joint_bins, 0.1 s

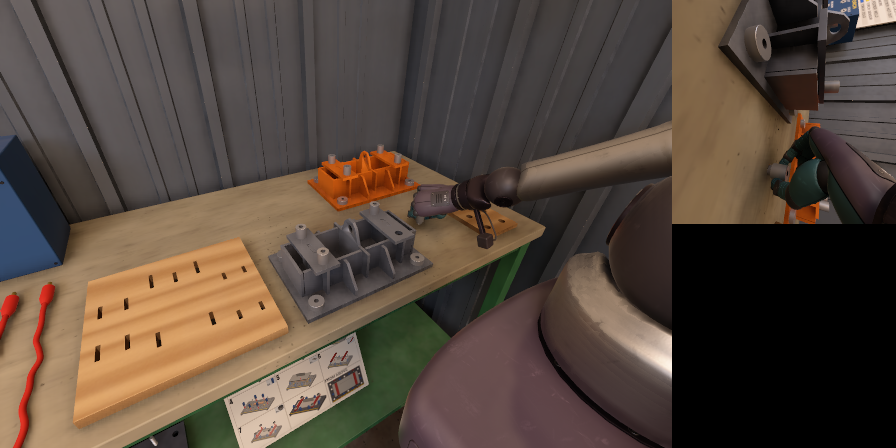R joints 87 83 56 103 -125 -1 -25, 532 -254 5, 60 -38 -71, 54 84 0, 8, tips 16 31 124, 15 62 125, 7 45 63, -10 43 56, -22 42 51. Torso joints 772. Base. Camera 60 273 434, 71 -42 -56, -50 -87 1

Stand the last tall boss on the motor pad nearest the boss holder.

128 128 128 128 128 128 128 20 128 126 128 128 130 128 128 128 128 128 128 128 128 128 128 128 128 128 128
